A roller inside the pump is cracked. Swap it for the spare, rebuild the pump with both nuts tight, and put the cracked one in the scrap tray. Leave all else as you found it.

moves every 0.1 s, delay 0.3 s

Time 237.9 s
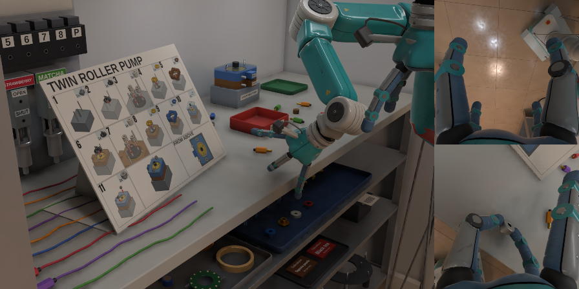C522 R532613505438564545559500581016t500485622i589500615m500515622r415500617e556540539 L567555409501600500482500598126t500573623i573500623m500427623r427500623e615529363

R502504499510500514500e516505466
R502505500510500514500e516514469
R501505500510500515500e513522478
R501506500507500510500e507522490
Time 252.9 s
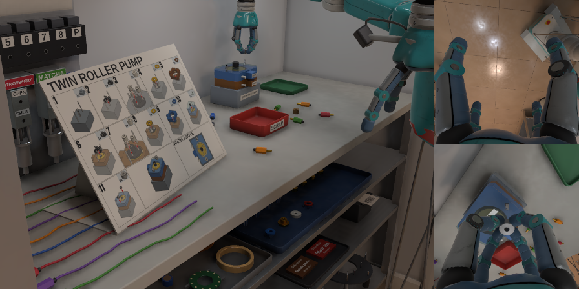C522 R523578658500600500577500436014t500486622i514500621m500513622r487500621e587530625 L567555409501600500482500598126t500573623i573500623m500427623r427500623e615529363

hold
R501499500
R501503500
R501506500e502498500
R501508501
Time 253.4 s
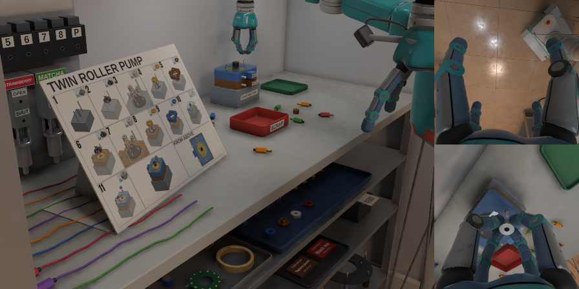C522 R523578658500600500577500436014t500486622i514500621m500513622r487500621e586530625 L567555409501600500482500598126t500573623i573500623m500427623r427500623e615529363

R501508500i479499487r521499487
R501507500i479499487r521499487
R501504500i479499487r521499487
R501504500i479499487r521499487
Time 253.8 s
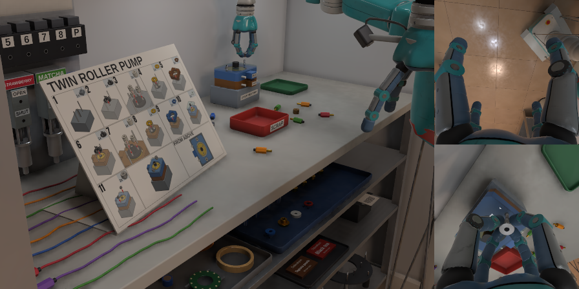C522 R523582658500600500577500436014t500486622i514500621m500513622r487500621e587531625 L567555409501600500482500598126t500573623i573500623m500427623r427500623e615529363

R501504500i479499487m500478487r521499487
Ri479499487r521499487
Ri479499487r521499487
R501499500i479499487r521499487
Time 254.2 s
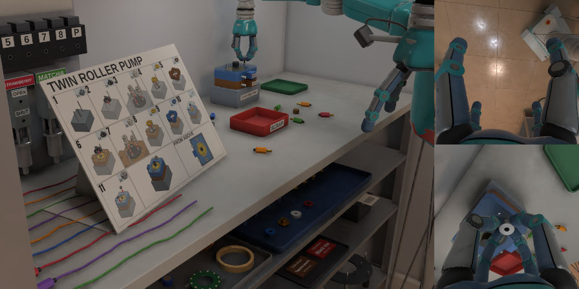C522 R523585658500600500577500436014t500486622i514500621m500513622r487500621e587531626 L567555409501600500482500598126t500573623i573500623m500427623r427500623e615529363

Ri479499487r521499487
Ri479499487m500478486r521499487
R501502500i479498487r521498487
R501505500i479498487r521498487
R501504500i479498487r521498487
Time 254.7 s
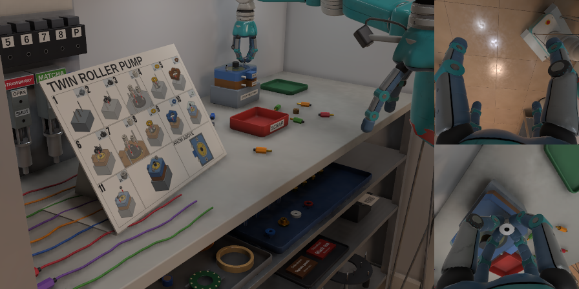C522 R523585658500600500577500436014t500486622i514500621m500513622r487500621e587532626 L567555409501600500482500598126t500573623i573500623m500427623r427500623e615529363

Rt500516491i479498488r521498488
Ri479498488r521498488
Ri479498488r521498488
R500501500500504500500i479498487r521498487
R500501500500522500500i478498487r521498487
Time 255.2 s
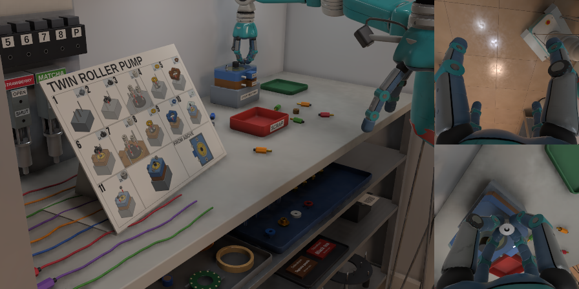C522 R523586659500600500577500436013t500486622i514500621m500513622r487500622e587532626 L567555409501600500482500598126t500573623i573500623m500427623r427500623e615529363

R500501500500542500500i478498487r521498487
R500501500500552500500i478498487r521498487
R500501500500554500500i479498487r521498487
R500501500500554500500i479498487r521498487
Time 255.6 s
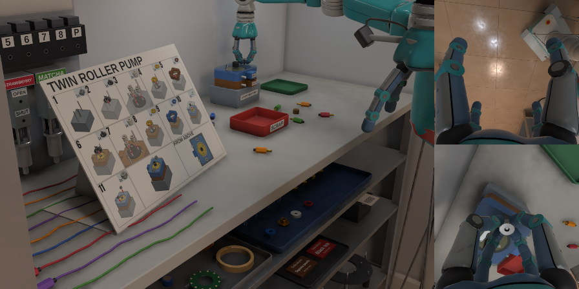C522 R523586659500600500553500415013t500486622i514500621m500513622r487500622e587532626 L567555409501600500482500598126t500573623i573500623m500427623r427500623e615529363

R499501500500554500500i479498487r521498487e498498497
R499501500501555500500i479498487r521498487
R499501500501554500500i479498487r521498487
R500501501500554501500i479498487r521498487
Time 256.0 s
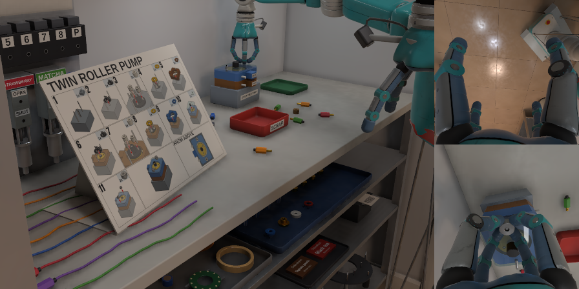C522 R523586659500600500475500403013t500486622i514500621m500513622r487500622e587532626 L567555409501600500482500598126t500573623i573500623m500427623r427500623e615529363

R500501501500554501500i479498487r521498487
R499501501500555500500i479498487r521498487
R499501501500554500500i479498487r521498487e497498497
R500501501500554501500i479498487r521498487
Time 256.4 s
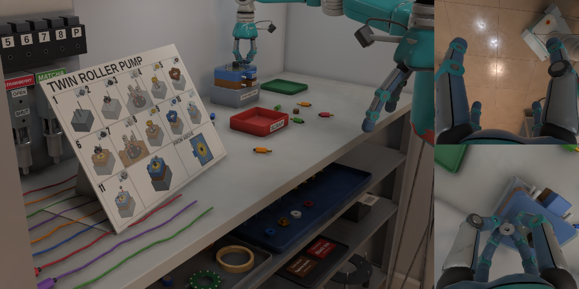C522 R523586659500600500413500450013t500486622i514500621m500513622r487500622e587532626 L567555409501600500482500598126t500573623i573500623m500427623r427500623e615529363

R500501501500554501500i479498487r521498487
R500501501500554500500i479498487r521498487
R500501501500554500500i479498487r521498487
R500501501501555500500i479498487r521498487e499497498
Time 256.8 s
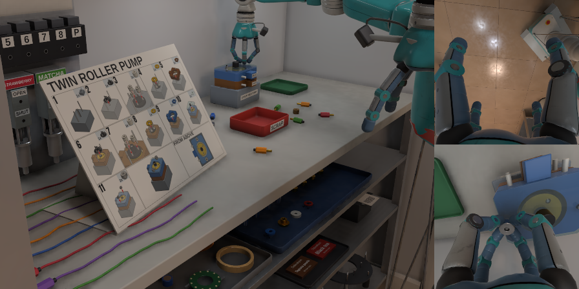C522 R523587659500600500404500528013t500486622i514500621m500513622r487500622e587531625 L567555409501600500482500598126t500573623i573500623m500427623r427500623e615529363

R500501501501555500500i479498487r521498487
R500501501500555501500i479498487r521498487
R500501501500554501500i479498488r521498487
R500500501501554500500t500516490i479498488r521498487
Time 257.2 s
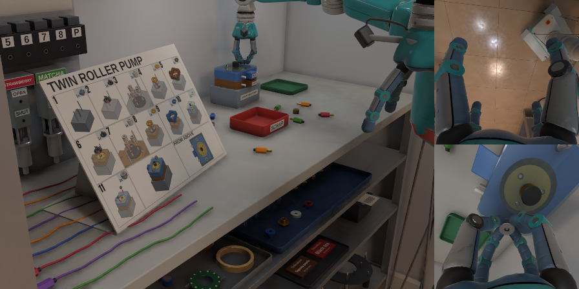C522 R523587659500600500454500589013t500486622i514500621m500513622r487500622e586530625 L567555408501600500482500598126t500573623i573500623m500427623r427500623e615529363

R500500501501554500500i479498488r521498487
R500501501500554501500i479497487r521497487e499497499
R501500501500555501500i479497488r521497487
R500500501501555500500i479497488r521497487
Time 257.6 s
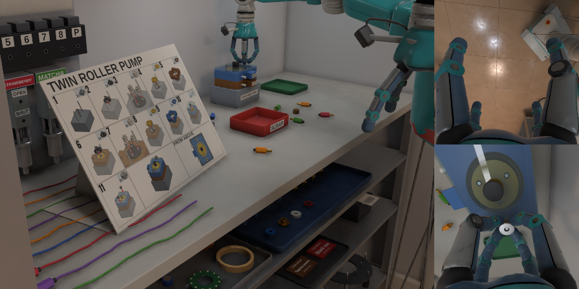C522 R523587659500600500532500595013t500486622i514500621m500513622r487500622e586530625 L567555408501600500482500598126t500573623i573500623m500427623r427500623e615529363

R500500501501554500500t500512493i484498491m500483491r516498491
R500500500501554501500t500504498i494499497m500494497r506499497
R500500501500550501500t500499500i501500500m500501500r499500500
R500500501500531500500t500498500i502500500m500502500r498500500e498498497
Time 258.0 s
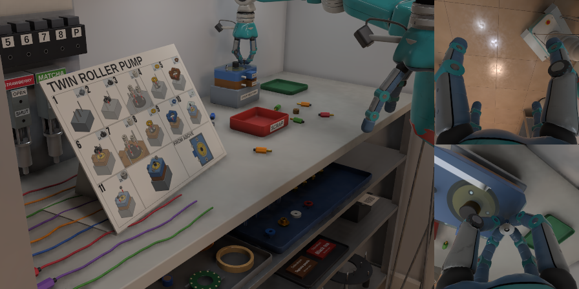C522 R523587659500600500591500542014t500486622i514500622m500514622r487500622e586529625 L567555408501600500482500598126t500573623i573500623m500427623r427500623e615529363

R501501500500512500500t500497500i503500500m500503500r497500500
R501500500t500496500i504500500m500503500r497500500
R501499501500500500500t500494501i507500501m500507501r492500501
Rt500494501m500509501r492500501
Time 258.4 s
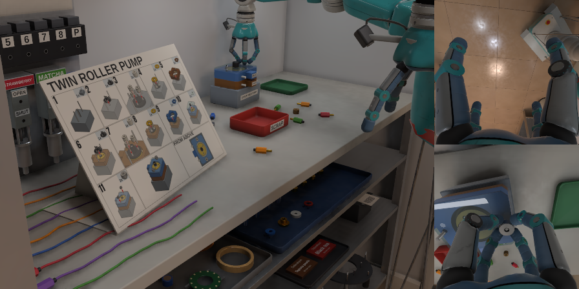C522 R523587659500600500600500495019t500484622i517500622m500516622r484500622e586528624 L567555409501600500482500598126t500573623i573500623m500427623r427500623e615529363

Rt500495501m500509501r492500501
R501499500500496500500t500496501m500507501r493500501
R501500500500478500500t500496501m500505501
R501500500500458500500m500500501r496500501
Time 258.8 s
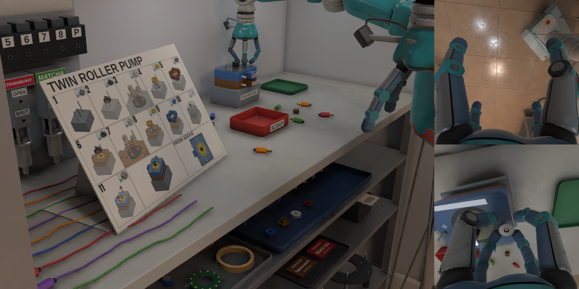C522 R523587659500600500600500495032t500478622i523500623m500523623r478500622e586528624 L567555409501600500482500598126t500573623i573500623m500427623r427500623e615529363

R501500500500448499500m500498500
R500500500500446499500t500501500i499500500m500497499r499500500
R500499501500446500500t500507498i491500497m500490496r509500497
R501499501500446500500t500512495i484500493m500484493r517500493e500499500
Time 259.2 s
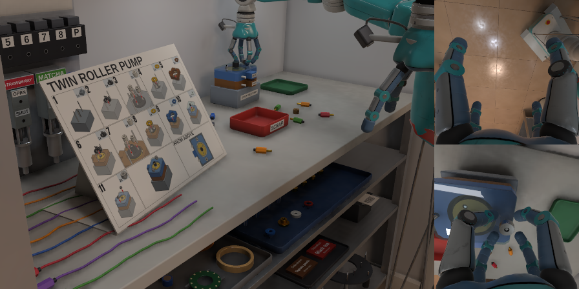C522 R523587659500600500589500545038t500475623i523500623m500526624r474500623e587529625 L567555409501600500482500598126t500573623i573500623m500427623r427500623e615529363

R502498501500447499500t500499501i503500501m500501501r501500501
R500497499500447499500t500494502
R500498500500447500500i511500504m500509504r492500504
R501498501500447500500i505500501m500504501r496500501
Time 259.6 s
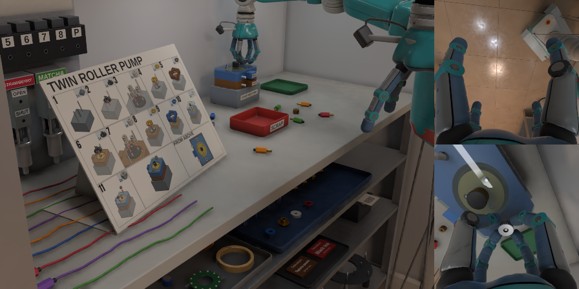C522 R523587659500600500529500596020t500483621i516500620m500516620r483500620e586529625 L567555409501600500482501598126t500573623i573500623m500427623r427500623e615529363

R501498501499446500500i501500500
R501498500499446499500e498500498
R501498500500447499500
R500497500500447500500
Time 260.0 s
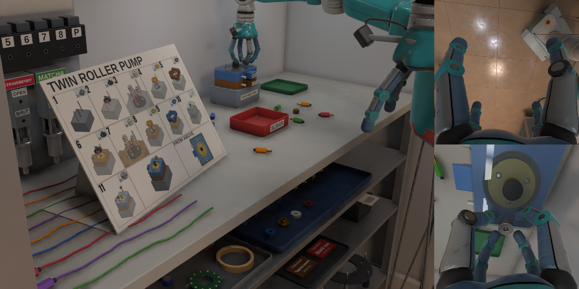C522 R523586659500600500452500588035t500476623i525500623m500524623r476500623e587530625 L567555409501600500482500598126t500573623i573500623m500427623r427500623e615529363

R501498500500447500500
R501498500500447500500
R501498500500447500500
R501499500500447499500e497499499
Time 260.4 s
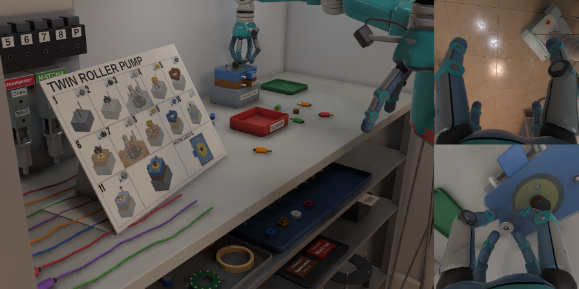C522 R523586659500600500404500527035t500476623i524500623m500524623r476500623e587531625 L567555409501600500482500598126t500573623i573500623m500427623r427500623e615529363

R501499500500447499500
R500498500499447500500
R501499501499446500500
R501499500500447500500
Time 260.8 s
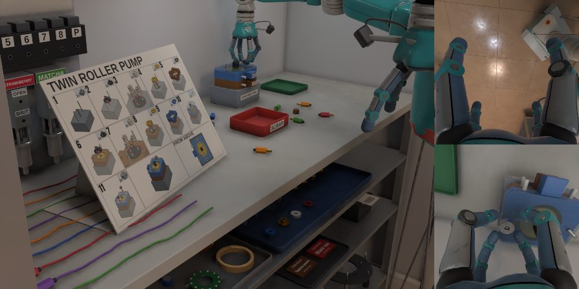C522 R523586659500600500414500450035t500476623i524500623m500524623r476500623e587531625 L567555409501600500482500598126t500573623i573500623m500427623r427500623e615529363

R501499500500447500500
R501499500500447500500
R500499500500447500500e499498499
R501499500500447500500t500504500i496500500m500496500r504500500
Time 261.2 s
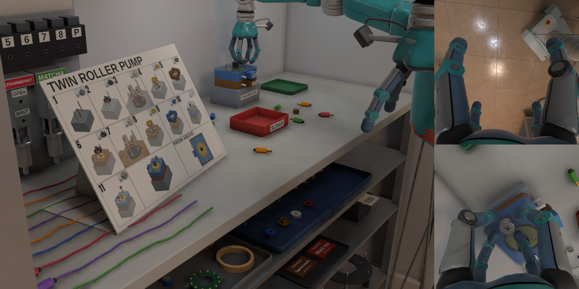C522 R523586659500600500476500403035t500476623i524500623m500524623r476500623e587532626 L567555409501600500482500598126t500573623i573500623m500427623r427500623e615529363

R500498500500446500500t500512500i488500500m500489500r512500500
R501499501500450499500t500505499i493500498m500493498r507500498
R501499500500469500500t500502500i498500500m500498500r502500500
Rt500502499i498500499m500498499r502500499
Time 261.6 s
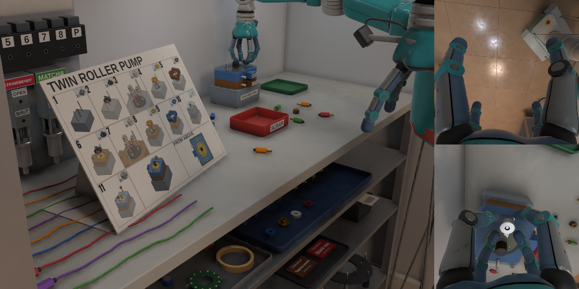C522 R523586659500600500553500415027t500480623i521500623m500521623r479500623e587532626 L567555409501600500482500598126t500573623i573500623m500427623r427500623e615529363

R501498500500500500500t500509497i489500496m500489496r511500496
R500498500500505500500t500515493i479500489m500480489r521500489
R500498500500523500500t500516491i476500486m500477486r524500486
R500498500500543501500r522500486
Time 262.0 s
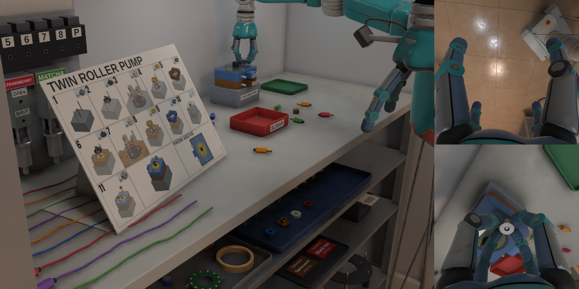C522 R523586659500600500574500432017t500485622i515500622m500516622r485500622e587532626 L567555409501600500482500598126t500573623i573500623m500427623r427500623e615529363

R500498500500552501500i478500486
R500498500500553500500r521500487e498497497
R500498500500554500500
R500498500500554501500
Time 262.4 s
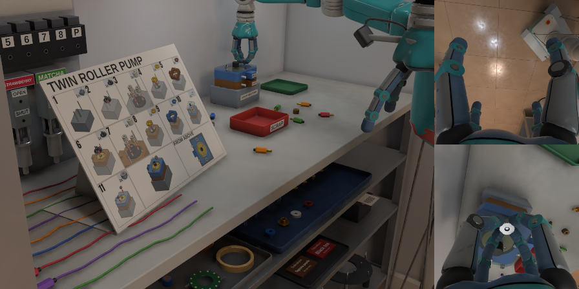C522 R523586659500600500529500404014t500487622i514500622m500514621r487500621e587532626 L567555409501600500482500598126t500573623i573500623m500427623r427500623e615529363

R500498500500553501500
R500498500500553500500
R500498500501554500500
R500498500501554500500e499497498
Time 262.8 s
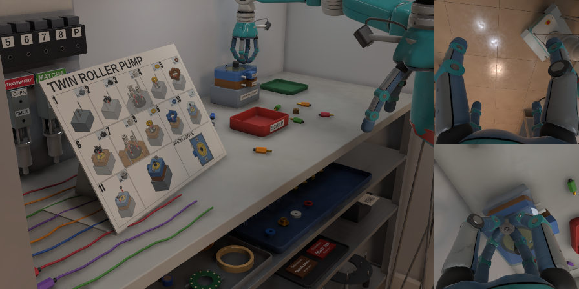C522 R523586659500600500452500412014t500487622i514500622m500514621r487500622e587532626 L567555409501600500482500598126t500573623i573500623m500427623r427500623e615529363

R500498500500553501500
R500498500500553501500
R500498500500554501500
R500498500500554501500
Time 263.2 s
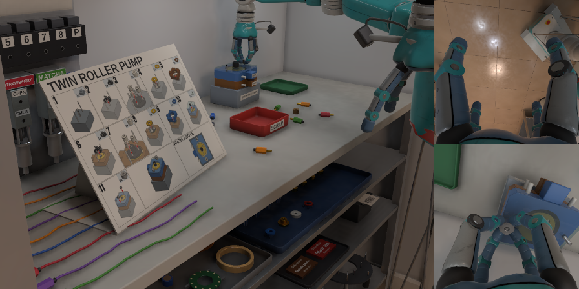C522 R523586659500600500403500474014t500487622i514500622m500514621r487500622e587531625 L567555409501600500482500598126t500573623i573500623m500427623r427500623e615529363

R500497501500553501500e498497499
R500497501500554500500
R500498501501554500500
R500498501501553501500
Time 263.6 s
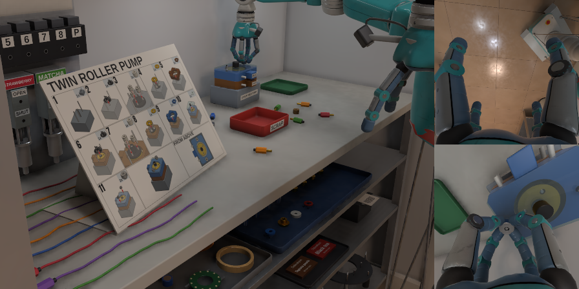C522 R523586659500600500414500551014t500487622i514500622m500514621r487500622e587530625 L567555409501600500482500598126t500573623i573500623m500427623r427500623e615529363

R500497501501553501500
R500497501500554501500e498496498
R500497501500554501500
R500497501501553501500
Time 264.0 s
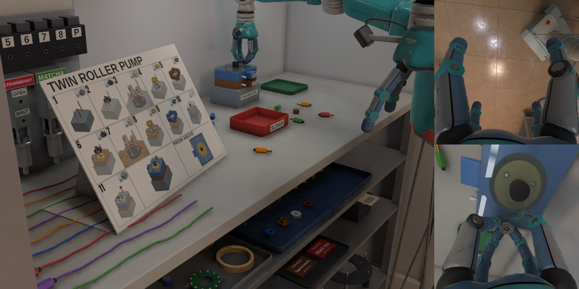C522 R523586659500600500477500597014t500487622i513500622m500514621r486500622e587530625 L567555409501600500482500598126t500573623i573500623m500427623r427500623e615529363

R500497501501554501500
R500497501500554501500
R500497501500554501500
R500497501500553500500t500511494i483500491m500484491r517500490e498498497
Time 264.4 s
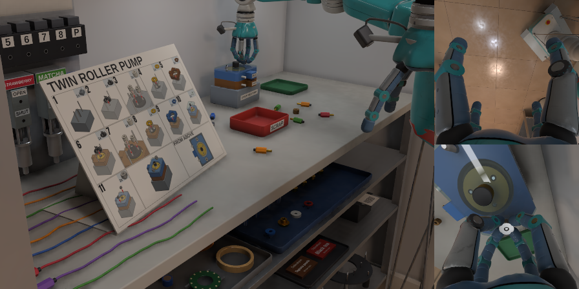C522 R523586659500600500554500584014t500487622i513500622m500514621r486500622e586529625 L567555409501600500482500598126t500573623i573500623m500427623r427500623e615529363

R500497501501553500500t500504498i494500497m500494497r506500497
R500497501501550501500t500499500i501500500m500501500r499500500
R500497500500532501500t500498500i502500500m500502500r498500500
R501498500t500497500i503500500m500502500r497500500
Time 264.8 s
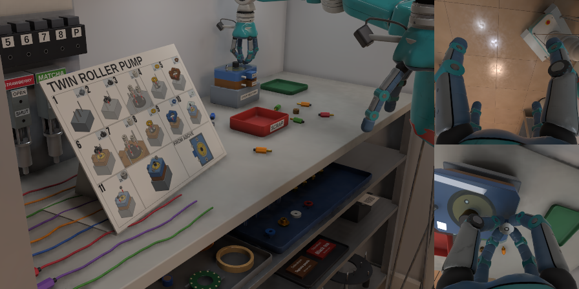C522 R523586659500600500598500519014t500487622i514500622m500515622r486500622e586529624 L567555409501600500482500598126t500573623i573500623m500427623r427500623e615529363

R501499500t500496500i504500500m500503500r497500500
Rt500493500i507500500m500506500r494500500
R501499500500498500500t500494501i507500501r494500501
R501499500500480500500t500495501m500505501
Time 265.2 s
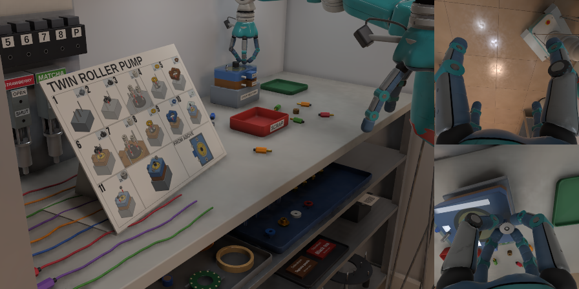C522 R523586659500600500600500491021t500483622i517500622m500518622r482500622e586528624 L567555409501600500482500598126t500573623i573500623m500427623r427500623e615529363

R501499500500459500500
R501499500500449499500e499501499
R501499500500447499500r499500500
R500498500500446500500i501500500
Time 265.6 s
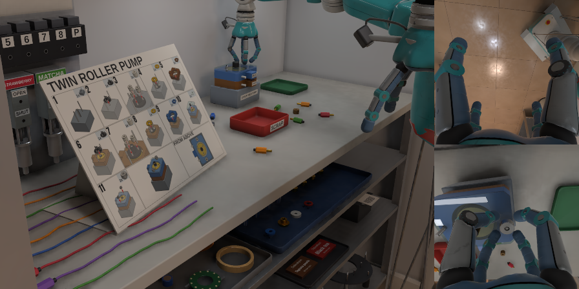C522 R523586659500600500598500522033t500477623i523500623m500523623r477500623e586529625 L567555409501600500482500598126t500573623i573500623m500427623r427500623e615529363

R501499501500446500500
R501499501500446500500e500499500
R501499500500446500500
R501498499500447499500
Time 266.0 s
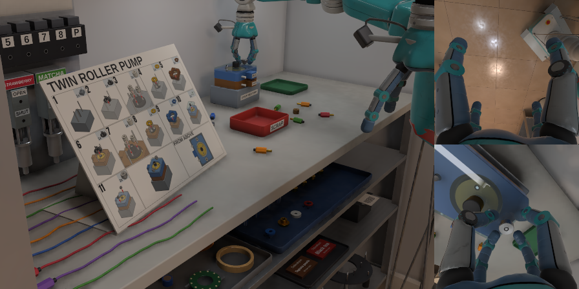C522 R523586659500600500552500585034t500476623i524500623m500524623r476500623e586530625 L567555409501600500482500598126t500573623i573500623m500427623r427500623e615529363

R501499500500447499500
R501499501499447500500
R501498501499446500500
R501498500500446500500e499499500
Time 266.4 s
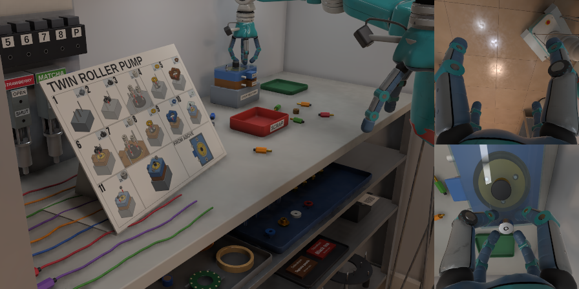C522 R523586659500600501475500597034t500476623i524500623m500524623r476500623e587530625 L567555409501600500482500598126t500573623i573500623m500427623r427500623e615529363

R500499499500447499500
R500498500500446499500
R501499501500446500500
R502499500499447500500
